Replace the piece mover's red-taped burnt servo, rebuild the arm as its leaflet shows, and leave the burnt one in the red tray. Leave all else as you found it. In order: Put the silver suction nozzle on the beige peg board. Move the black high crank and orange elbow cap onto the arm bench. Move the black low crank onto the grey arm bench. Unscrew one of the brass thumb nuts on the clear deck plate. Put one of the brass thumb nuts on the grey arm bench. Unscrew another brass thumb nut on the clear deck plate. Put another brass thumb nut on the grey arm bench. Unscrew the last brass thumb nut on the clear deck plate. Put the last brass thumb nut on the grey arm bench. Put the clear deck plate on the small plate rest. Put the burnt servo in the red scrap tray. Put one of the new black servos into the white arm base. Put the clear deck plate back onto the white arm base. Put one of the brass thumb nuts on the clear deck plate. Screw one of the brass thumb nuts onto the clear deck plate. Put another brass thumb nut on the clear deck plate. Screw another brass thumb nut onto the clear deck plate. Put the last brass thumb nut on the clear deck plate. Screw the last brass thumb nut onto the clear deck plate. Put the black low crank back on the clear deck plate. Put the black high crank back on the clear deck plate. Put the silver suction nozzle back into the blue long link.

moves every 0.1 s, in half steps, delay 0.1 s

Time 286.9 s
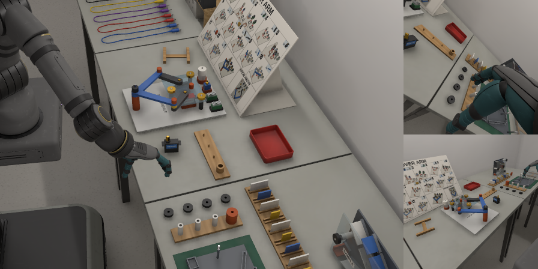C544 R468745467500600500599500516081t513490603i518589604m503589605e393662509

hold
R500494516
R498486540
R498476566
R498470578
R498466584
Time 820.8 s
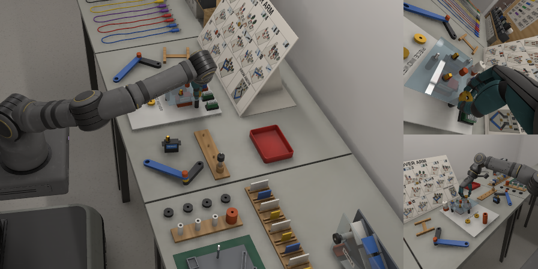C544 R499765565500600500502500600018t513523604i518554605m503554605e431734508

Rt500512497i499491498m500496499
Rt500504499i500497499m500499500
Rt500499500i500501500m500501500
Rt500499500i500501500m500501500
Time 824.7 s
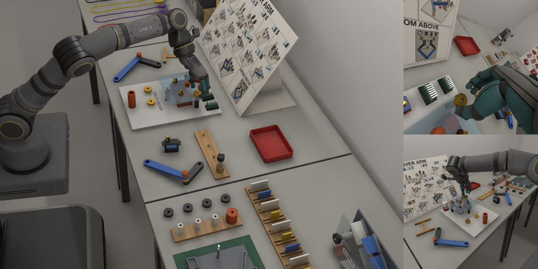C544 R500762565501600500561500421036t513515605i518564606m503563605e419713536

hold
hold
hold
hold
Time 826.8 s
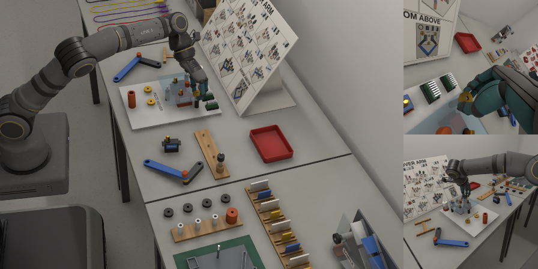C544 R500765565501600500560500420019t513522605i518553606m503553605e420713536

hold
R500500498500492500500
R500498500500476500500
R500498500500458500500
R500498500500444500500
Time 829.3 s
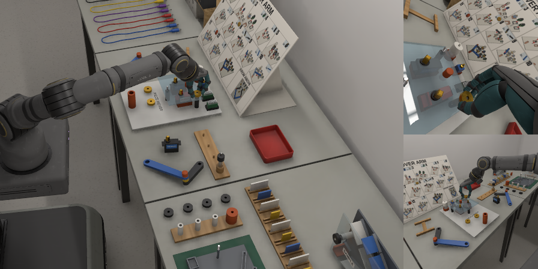C544 R499765565500600500561500579018t513523604i518553606m503554605e420722500

R498500496500430500500t502513496
R498500496500430500500t502515496i499488496
R498500498500432500500t503517495i499486495m501494498
R498500498500438500500t502516495
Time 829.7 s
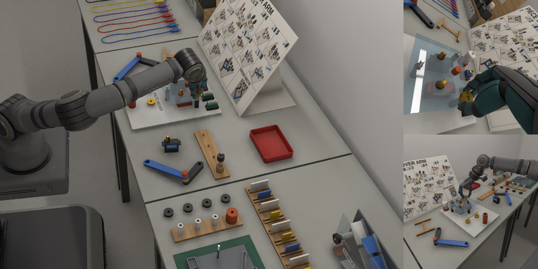C544 R499765565500600500533500594018t512523604i519553606m503554605e425728501

R498500498500450500500
Rt503516495
R498500500500484500500
Rt503511497i498490497m500495498
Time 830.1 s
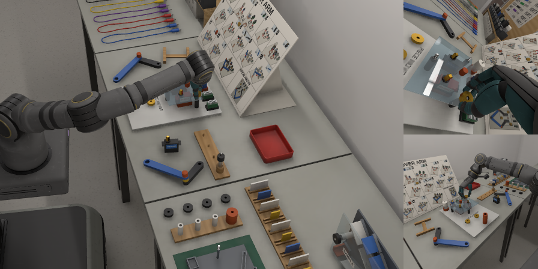C544 R499765565500600500505500600018t512523604i519552606m503554605e430733507

Rt503513496i498489496m500494498
Rt504515496i498488496
R498498498t504517495i498487495
R498496498
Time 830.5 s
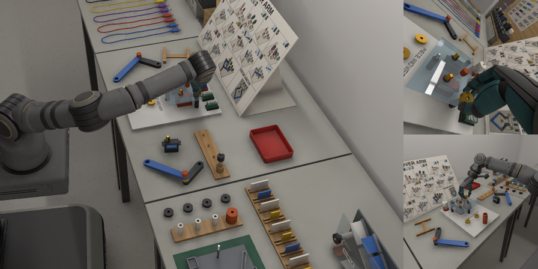C544 R498765565500600500502500600018t512523604i518552606m503554605e431734508

R498494498
R500490498
R500488498
hold
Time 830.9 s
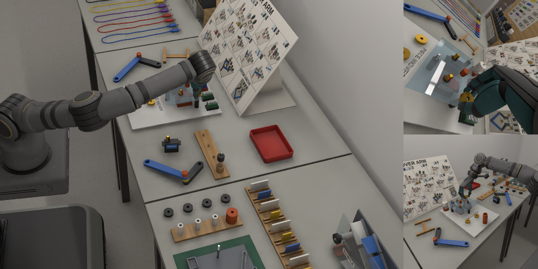C544 R498765565500600500502500600018t512523604i517552606m503554605e431734508

R498492498
hold
hold
hold
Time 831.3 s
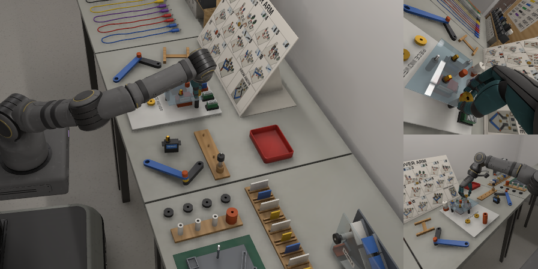C544 R498764565500600500502500600018t513523604i517552606m503554605e431733508

R500494498
R500490498
R500486498
R500482500
R498482500
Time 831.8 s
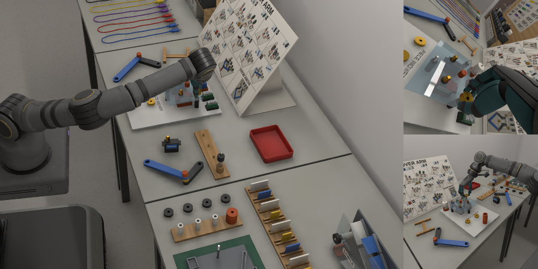C544 R498762565500600500502500600018t513523604i517552606m503554605e431733508

Rt501517495m501494498
hold
hold
hold
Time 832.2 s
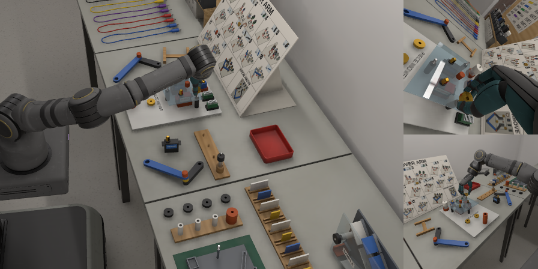C544 R498761565500600500502500600018t514522604i517552606m503553605e431732509

R490492496t500517495i500487496e496502488
R476488492
R454488484500502500500
R436492476500506500500t500514496i499489496m501495498
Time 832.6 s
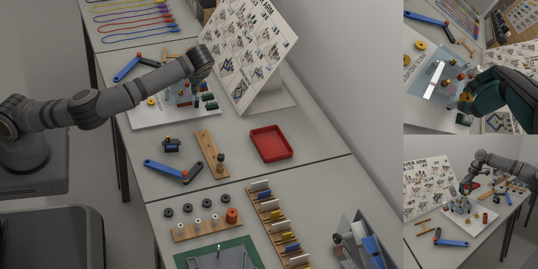C544 R496760565500600500502500600018t513523604i519552606m503553605e430732508

R422498470500508500500t500512497i499490497m501496498
R416502466500508502500t501514496i498489496m501495498
R414504466500508502500t501516496i498488496
R416506468500508502500t502517495m500494498e430484428
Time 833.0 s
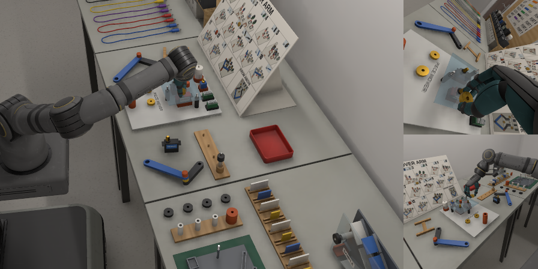C544 R485759560501600500506500600018t512522604i518552606m504554605e422728496

R416506466500508502500
R418506468500506502500
R438514474
R460524484
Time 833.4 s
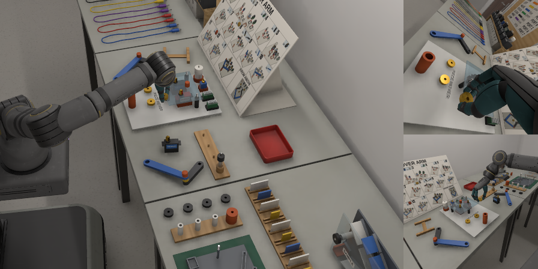C544 R472760555501600500510500599018t512522605i517552606m503554605e411725485

R478534494
R488538498
R494542500
R496544500
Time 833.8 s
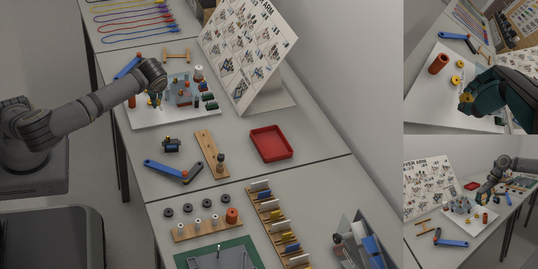C544 R468765554500600500511500599018t512522604i517552606m503554605e406726481

R498544500
R498542498
R500530498500502500500
R500518500
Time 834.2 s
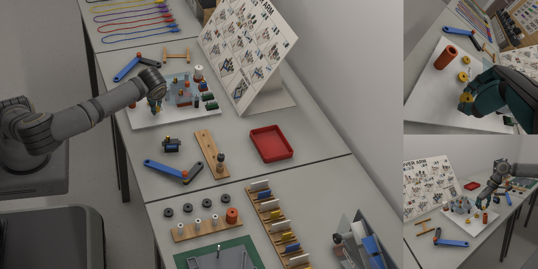C544 R468772554500600500511500599018t512522604i517552606m503554605e406728480

hold
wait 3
R500500500
R500504500
R502508500
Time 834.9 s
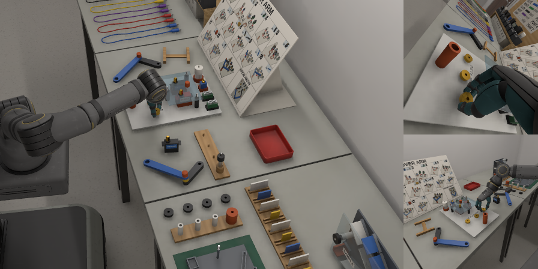C544 R468774554500600500511500599018t512522604i517552606m503554605e406728480

R502510498
R502510498
R500510500
R500512500
